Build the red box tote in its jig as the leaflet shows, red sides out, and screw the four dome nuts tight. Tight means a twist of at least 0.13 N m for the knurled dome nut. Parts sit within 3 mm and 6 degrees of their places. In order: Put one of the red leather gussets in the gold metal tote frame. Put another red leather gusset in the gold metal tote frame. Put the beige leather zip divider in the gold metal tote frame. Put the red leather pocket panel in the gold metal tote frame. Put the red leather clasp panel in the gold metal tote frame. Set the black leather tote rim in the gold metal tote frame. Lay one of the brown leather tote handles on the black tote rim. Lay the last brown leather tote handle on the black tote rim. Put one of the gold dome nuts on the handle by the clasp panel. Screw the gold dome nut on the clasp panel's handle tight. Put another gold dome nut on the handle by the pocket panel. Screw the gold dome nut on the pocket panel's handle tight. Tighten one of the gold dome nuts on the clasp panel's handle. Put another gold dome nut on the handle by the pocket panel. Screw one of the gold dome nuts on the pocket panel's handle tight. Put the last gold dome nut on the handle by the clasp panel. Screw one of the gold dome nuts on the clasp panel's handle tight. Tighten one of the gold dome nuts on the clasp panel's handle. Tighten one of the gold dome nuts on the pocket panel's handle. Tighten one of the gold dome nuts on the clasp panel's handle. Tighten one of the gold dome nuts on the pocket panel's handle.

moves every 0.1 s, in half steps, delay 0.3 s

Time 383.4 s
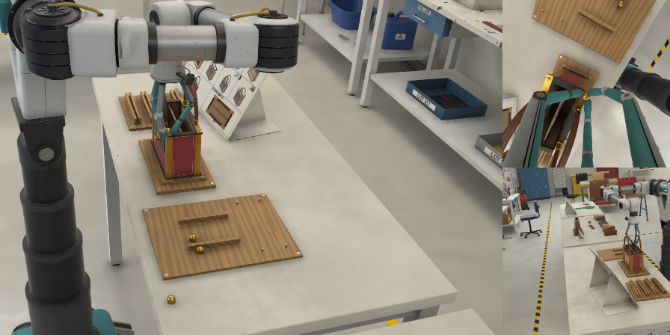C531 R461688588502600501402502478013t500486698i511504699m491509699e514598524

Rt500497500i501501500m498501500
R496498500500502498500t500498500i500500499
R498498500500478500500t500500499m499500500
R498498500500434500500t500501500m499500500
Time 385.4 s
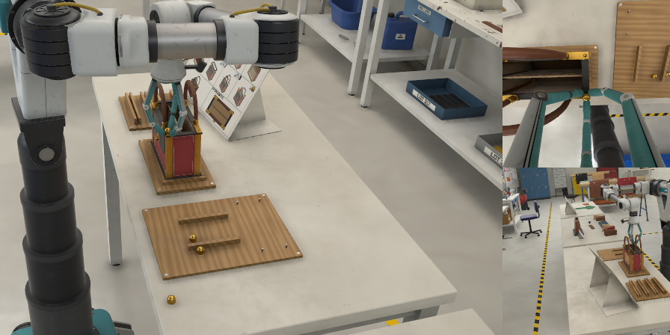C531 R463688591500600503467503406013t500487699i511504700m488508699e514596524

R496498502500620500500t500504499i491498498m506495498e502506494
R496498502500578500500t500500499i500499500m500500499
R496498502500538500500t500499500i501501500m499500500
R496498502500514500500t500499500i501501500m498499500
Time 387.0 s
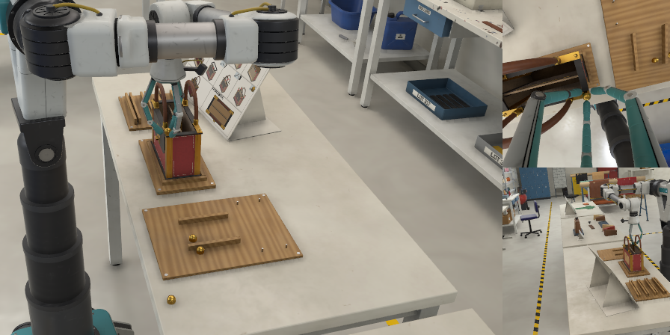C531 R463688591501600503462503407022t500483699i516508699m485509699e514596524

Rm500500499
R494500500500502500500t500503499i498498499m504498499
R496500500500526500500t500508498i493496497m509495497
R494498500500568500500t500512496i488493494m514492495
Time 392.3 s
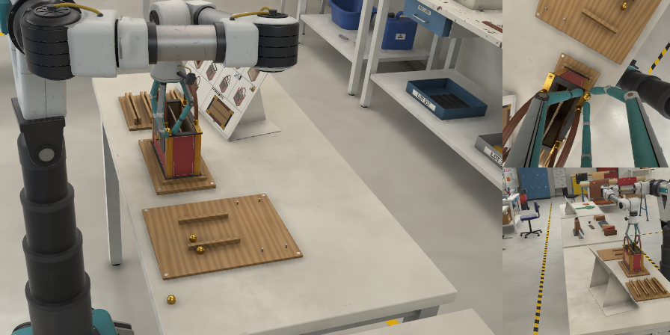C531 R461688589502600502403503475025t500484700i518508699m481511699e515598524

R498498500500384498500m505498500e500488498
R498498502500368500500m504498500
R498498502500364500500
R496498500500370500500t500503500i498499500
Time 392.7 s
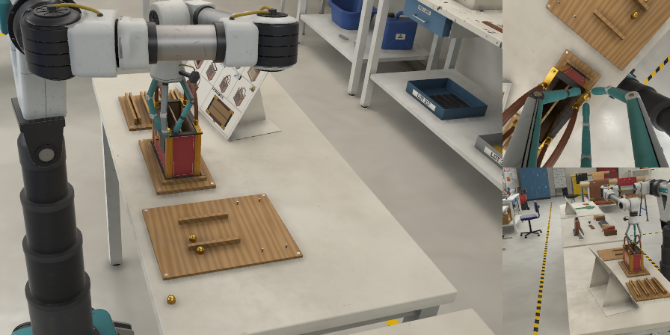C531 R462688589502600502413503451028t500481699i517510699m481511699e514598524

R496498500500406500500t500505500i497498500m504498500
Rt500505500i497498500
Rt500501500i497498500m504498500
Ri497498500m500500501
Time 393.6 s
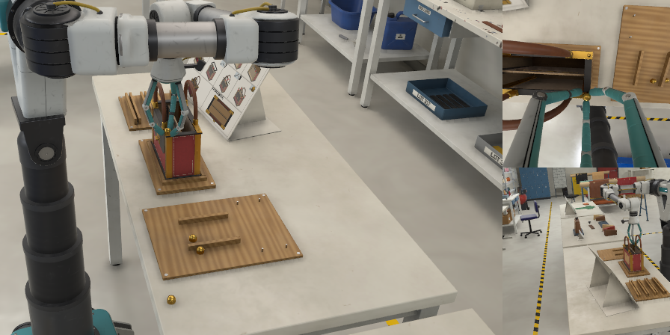C531 R463688592500600503482503402018t500484700i512507700m486508700e514596524

R496498500500582500500e500502498
R496498502500614500500
R496498502500628500500t500509497i486495495
R496498502500630500500t500505498i490499496m507492497
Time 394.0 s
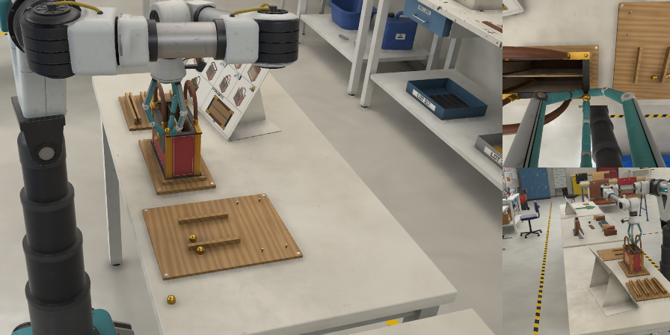C531 R463688591500600503471503404013t500487699i511505699m488508699e514596524

R496500502500626500500t500504499i492499498m505494498e502506496
R496500502500592500500t500501499i497500499m502498499
R496498502500554500500t500499500i501500500m499501500
Rt500498500i501501500
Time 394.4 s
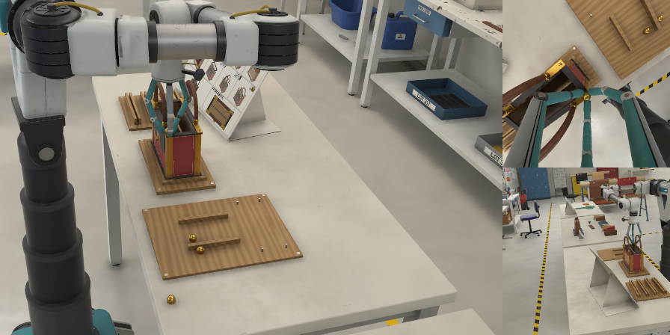C531 R462688589502600502417503445013t500488699i512504699m490508699e514597524

Rt500498500i501502500m497500500
Rt500497500i501502500m496500500
R498500502500502500500i502502500m496501500
Ri501501500
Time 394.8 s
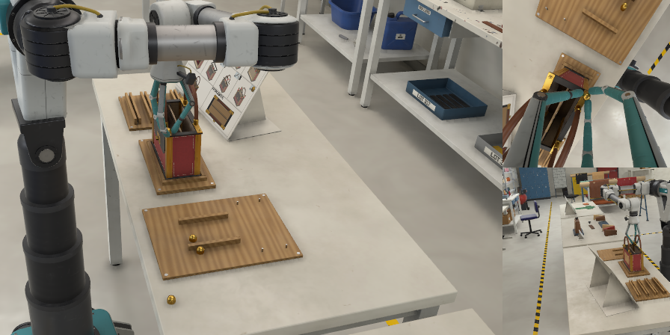C531 R461688589502600502403503474016t500486698i514504699m490510699e514598524

R498500500500496500500
R498498500500458498500i500501500m499499500
R496498500500416498500m500499500
R496498500500384498500t500499501i500502500m499499500
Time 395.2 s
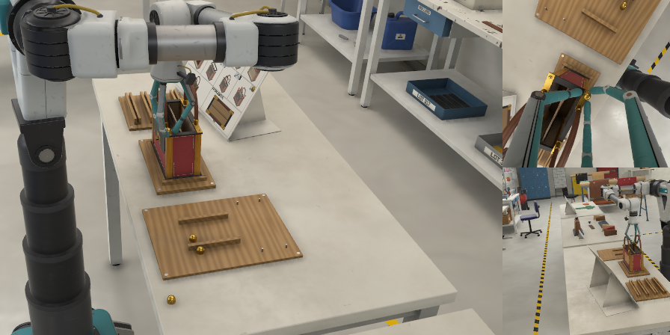C531 R461688589502600502403503475021t500484699i516506699m486511699e514598524

R496498502498370500500t500498501i500502500e500492500
R496498500498364500500i500502500
R498498502500370500500t500502500i497500500m501498500
R498500500500406500500t500505500i496498500m503497500
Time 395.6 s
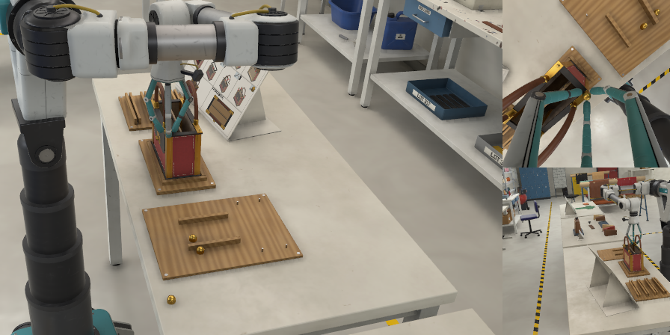C531 R462688590502600503423503436022t500483699i516507699m485510699e514597524

R498498500500448500500
R498498500500480500500t500500501i496498500m503498500
Rt500500499i496498500m500501500
Rt500503499i499499500m502500500
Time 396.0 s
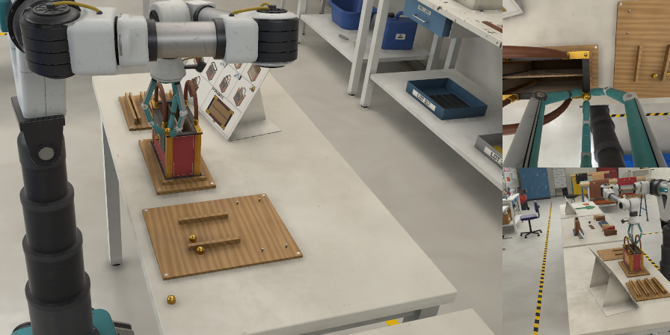C531 R463688592500600503478503403018t500484700i513508699m486508699e514596524

Rt500507498i494496498m507497498
Rt500512497i489493495m512493496
Rt500513496i486492494m514492495
R494498500m514492494
R494498500
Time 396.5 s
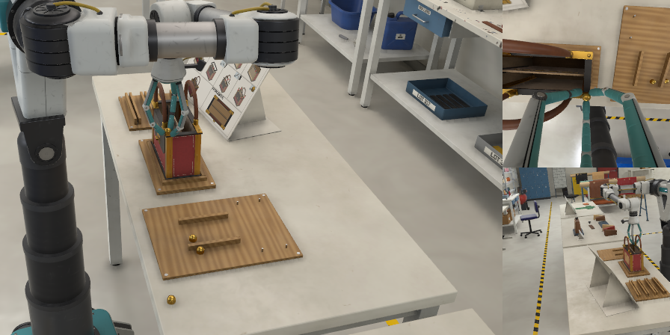C531 R463688592500600503482503402017t500484700i512507700m487508700e514596524

hold
R494498500500502500500
hold
hold
R496498502500504500500
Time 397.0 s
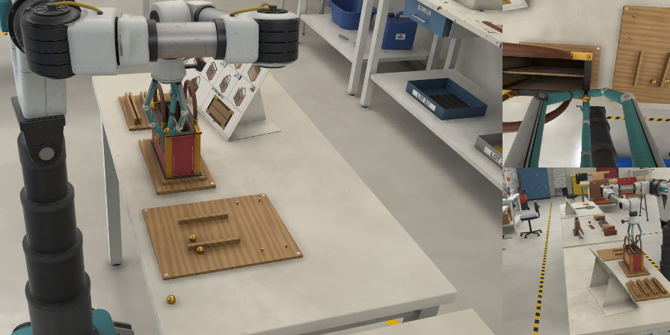C531 R463688592500600503482503402013t500488699i509505699m486508699e514596524

R496498502500534500500
R496498502500574500500e500502498
R494498502500608500500
R494498502500626500500t500508497i486496495m513491495
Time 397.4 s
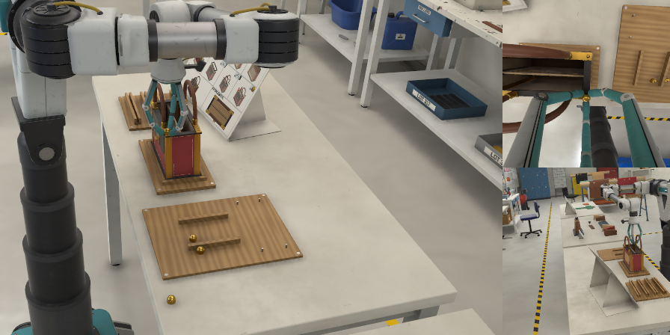C531 R463688592500600503481503402013t500488699i509505699m486508699e514596524

R494496502500632500500i484498494m511490495
R496496502500630500500t500507498i487498496m509491497e502506494
R496498502500600500500t500503499i494499498m504496498
R494498502500562500500t500500499i500499500m500501500
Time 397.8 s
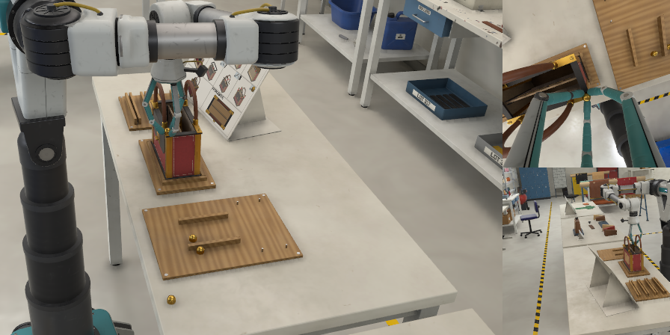C531 R463688590502600503438503422012t500489698i512503699m489509699e514597524

Rt500499500i501500500m498500500
R496498502t500499500i501501500m497500500
R496498502500504500500t500499500i501502500m496501500
Rt500499500
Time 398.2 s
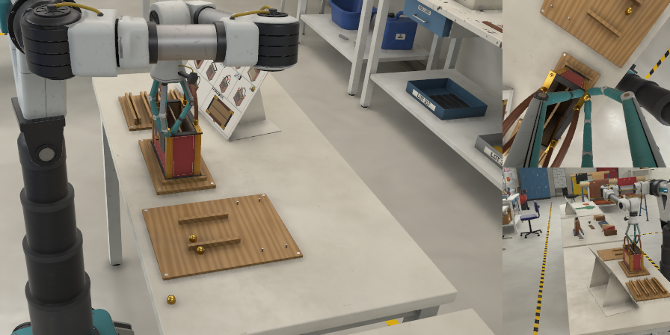C531 R462688589503600501405503470014t500487699i513503699m490510699e514598524

hold
Rm501499500
R498498500500468500500
R498498500500426500500
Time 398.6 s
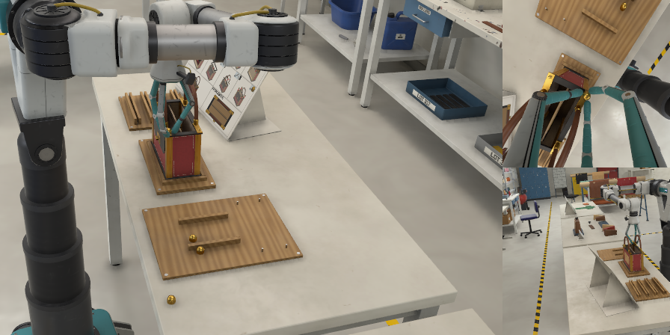C531 R461688589503600501403503474020t500485699i515504699m486511699e514598524

R498498500500388500500
R498498502500370500500e500488498
R498498502500364500500
R496498502500366500500t500499500i501502500
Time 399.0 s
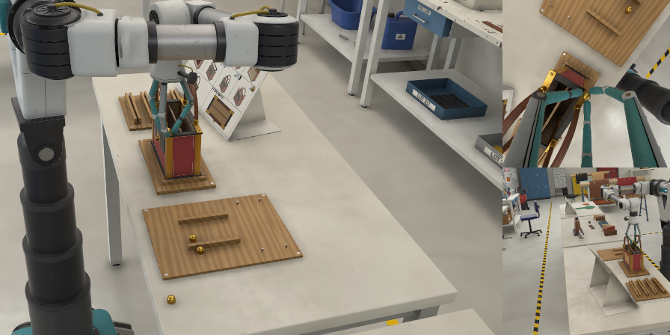C531 R462688589502600502408503461019t500485699i515505699m487510699e514598524

R496498500500398500500t500498500i501503500m499499500
R498498500500438498500
hold
hold
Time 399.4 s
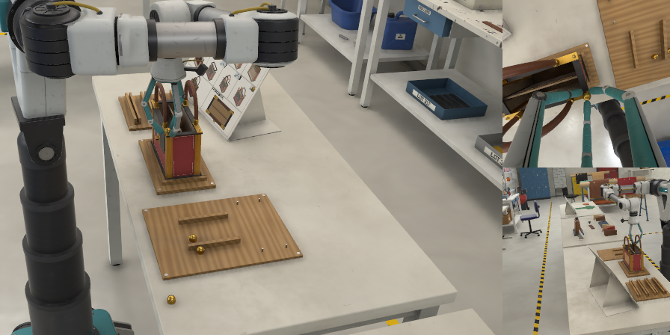C531 R463688591500600503457503410019t500485699i515505699m487510699e514596524

hold
hold
Rt500503501i496499500m502498501
Rt500504501i495499500
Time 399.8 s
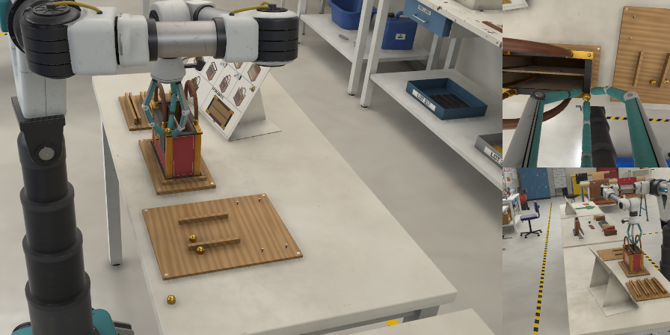C531 R463688592500600503483503401022t500483699i516508699m486509699e514596525

Rm503498500
Rt500507499i496498500m500499500
Rt500508499i499500500
Ri500500499
Rt500507499i501500499
Rt500508499i501500500
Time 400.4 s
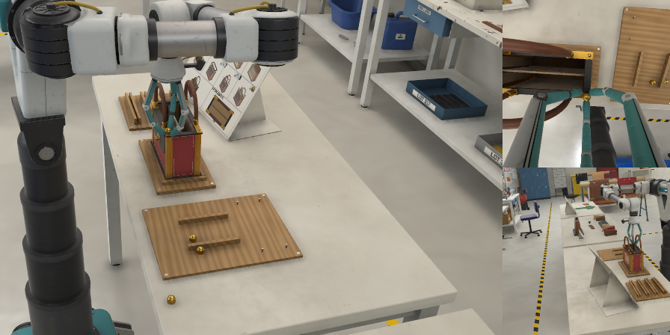C531 R463688592500600503483503401018t500484701i512507700m487508700e514596525

hold
Rt500505498i498499499m504497498
Rt500514494i485492494m518489493
Rt500524489i473485487m530482486
Rt500530486i470483484m536479481
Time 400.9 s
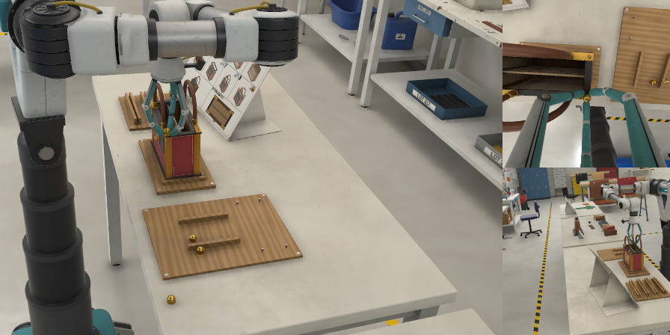C531 R463688592500600503483503402016t500489701i513507699m485509700e514596525

Rt500528487i472484485m538479481
Rt500526488i473486486
Ri473487487m536479482
Ri473488487
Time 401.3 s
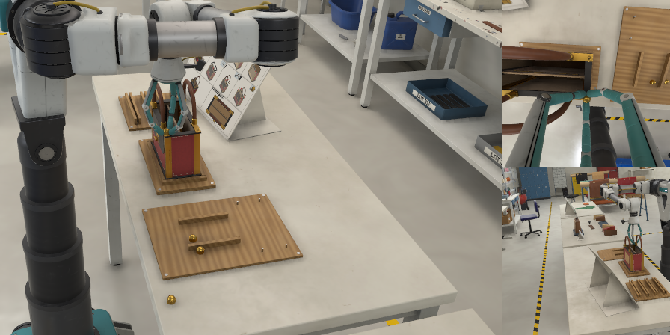C531 R463688592500600503483503402009t500492699i507503697m485509700e514596525

hold
Rt500525489i472489487m536478482
hold
hold
Ri472490486m536477481
hold
Ri471491486
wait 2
R496498500500512500500
R496498500500524500500
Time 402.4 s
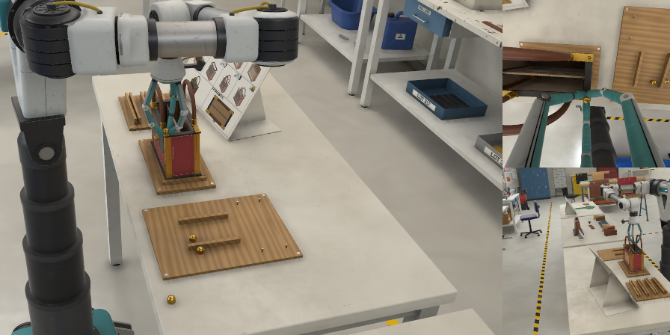C531 R463688592500600503483503402009t500493698i507503697m485509700e514596525

R496498500500532500500t499524490i471492487m536476481
R496498500500534500500
R496496500500526500500
hold
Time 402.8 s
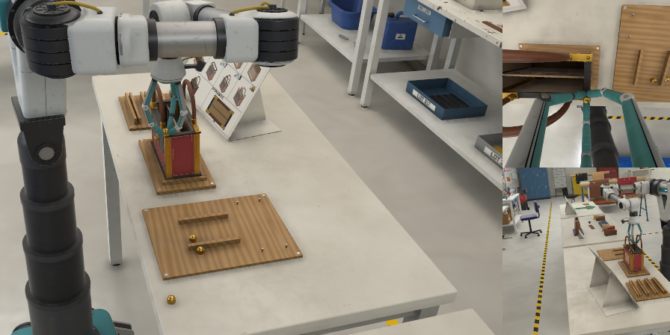C531 R463688592500600503478503402009t500493698i507503697m485509700e514596524

hold
Rt499516494i479497492m528481486
Rt499515495i480498493m527482487
Rt499515495
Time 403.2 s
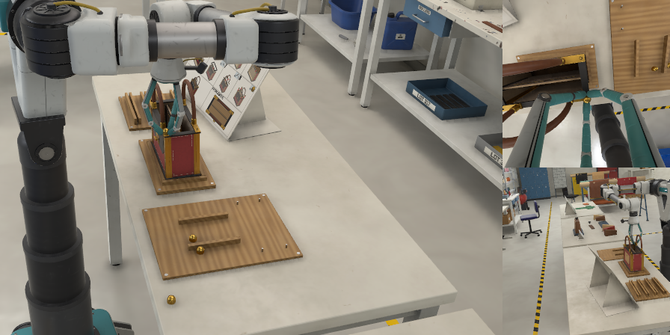C531 R463688591501600503463503407009t500493698i507504697m485509700e514596524

R496498502500506500500t499518493i476495490m535478482
R496498502500516500500t499520491i473492487m538477479
R496498502500528500500t499523490i470490486m540476478
R496498502500534500500t499522490m537478480
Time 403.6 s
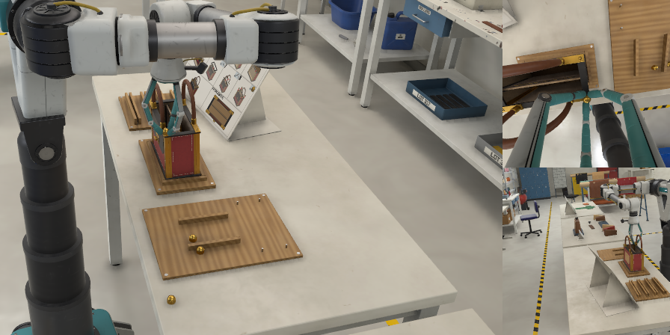C531 R463688591501600503463503407010t500493699i507506698m484508700e514596524

R494498502500532500500t499522491
Rt499521491m538477480
Rt499521491
R496498502t499521492
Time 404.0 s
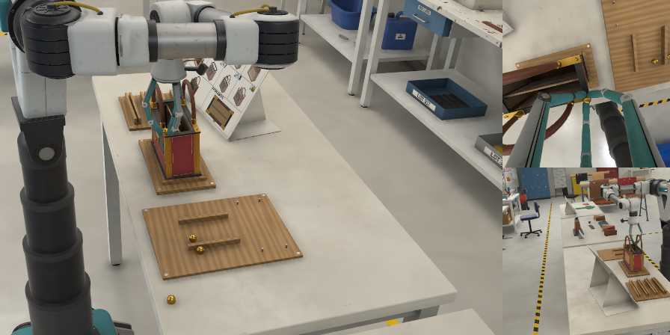C531 R463688591501600503452503412009t500494698i507506698m484509700e514597524

Rt499521492
Rt499520492i470491486
Rt498520491
Rt498520491
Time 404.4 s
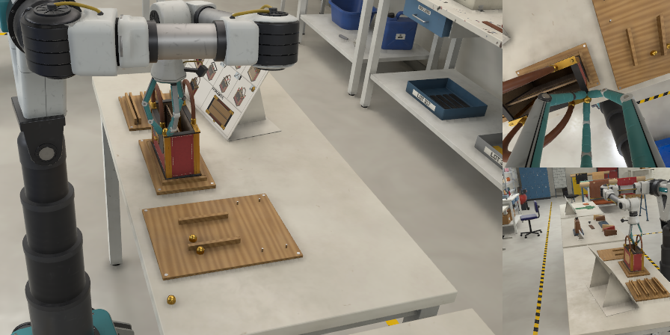C531 R463688590501600502445503417009t500494698i507506698m485510700e514597524

R496498504t498520491
R498498504t498520492
R500498506t498520492m538477479
R502498506t498519492
R502498506t498519492i470492486
R502498506t498519492
Rt498519492
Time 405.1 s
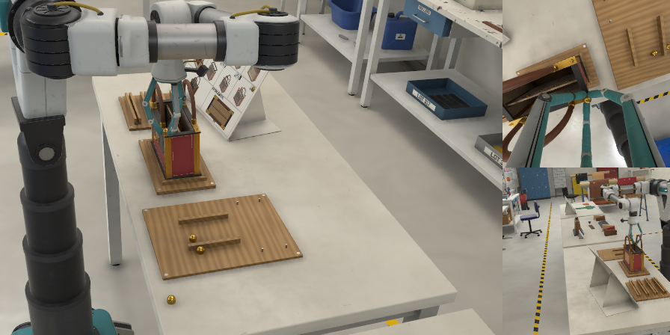C531 R463688591501600502445502417009t500494698i507506698m485510700e514597524

Rt498519492
R496498504t498519492
Rt498518492
Rt498518493
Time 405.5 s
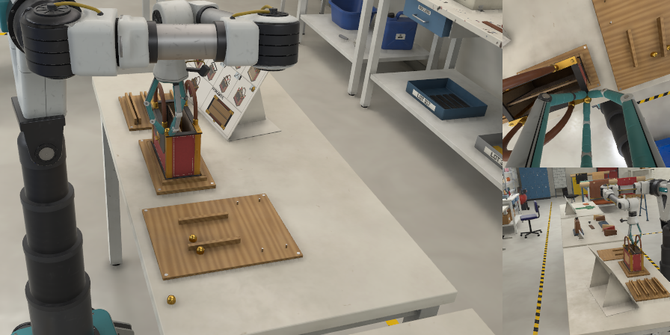C531 R464688591501600502444502417009t500494698i507506698m485510700e515597524

Rt498518493
R496498502500510498500t498518493m538477479
R496498502500522498500t498518493
R496498502500532500500t498518493i470493486e502494494
R496498502502534500500t498518493
R496498502502528500500t498518493m538476479
R496498502t498518493
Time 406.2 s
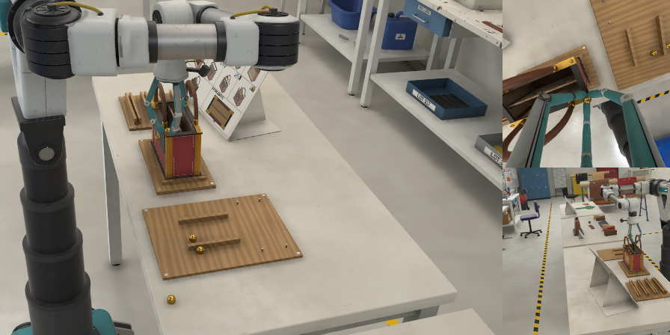C531 R464688591501600502441503419009t500494699i507506698m485510700e514597524

Rt498518493
Rt498518493i469494486
Rt498518493
Rt498518493
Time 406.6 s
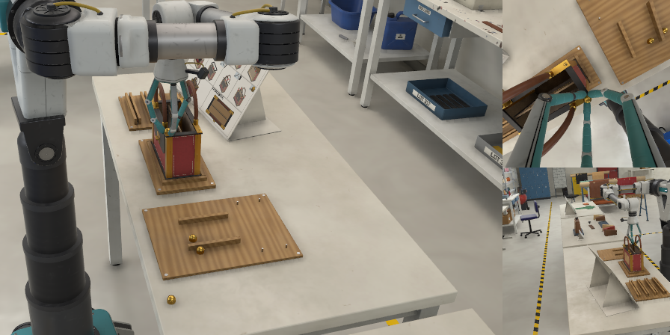C531 R464688590501600503429503430010t500494699i508506698m486510700e515597523

R496498504500504500500t498518493
R496498502500516500500t498518493
R496498502500526500500t498518493
R496498502500534500500t498518493m538475479
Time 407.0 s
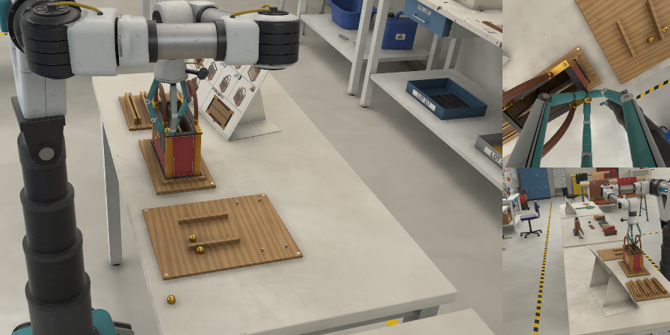C531 R464688590501600503428503430010t500494699i508506698m486510700e515596523

R496498502500532498500t498518493i469495486
R496498502500524498500t498518493m537475479
Rt498518493m537474479
Rt498518493i469496486
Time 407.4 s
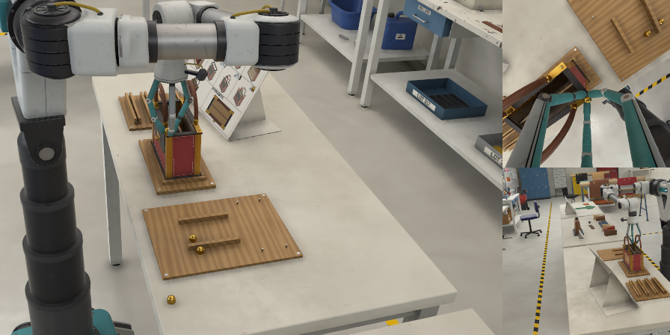C531 R464688590501600502421503438010t500494699i508506698m486511700e515597523

Rt498518493m536473479
Rt498518493
Rt498518493m536472479
R496498502500510500500t498518493
